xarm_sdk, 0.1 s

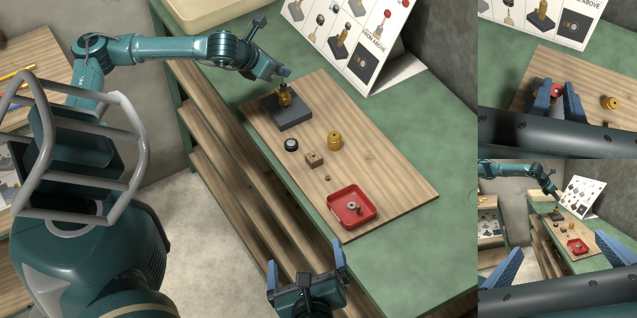R 379 -160 1111, 29 94 -20, 93 -22 30, 110. L 556 419 1008, 67 18 -72, 26 -97 0, 19. Base. Camera 131 -912 2277, 14 65 -75, 94 -33 -11
right.set_servo_cartesian([378.9, -160.1, 1111.1, 123.2, -68.7, 131.4])
right.set_gripper_position(850)
left.set_servo_cartesian([556.1, 418.7, 1007.8, 179.8, -43.8, 15.2])
left.set_gripper_position(146)
base.move(0.0, 0.0, 0.0)

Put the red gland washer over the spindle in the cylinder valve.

right.set_servo_cartesian([378.8, -160.1, 1111.1, 123.2, -68.7, 131.5])
left.set_servo_cartesian([556.3, 418.7, 1003.8, 179.8, -43.9, 15.2])
left.set_gripper_position(86)
